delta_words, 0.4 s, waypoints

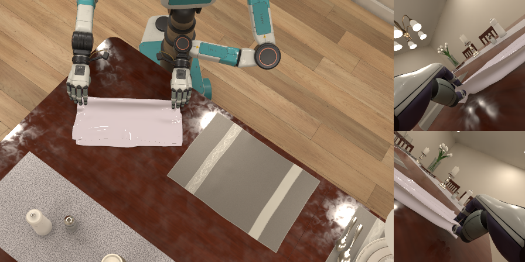R -236 1519 773, -1 82 -57, 0 -57 -82, 0, tips 14 36 122, 21 51 120, 3 49 124, -13 48 120, -28 50 106. L 101 1520 784, 0 82 -57, 1 57 82, 0, tips 18 -45 121, 21 -61 122, 4 -50 124, -12 -49 119, -28 -52 107. Camera 1557, 11 91 40, 99 -12 0

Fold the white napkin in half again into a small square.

R up 35 near 26 tipaway 5t502513495i499495498m501495497r500500500 L up 38 near 29 tipaway 5t498491496i500503500m501505498l500500500
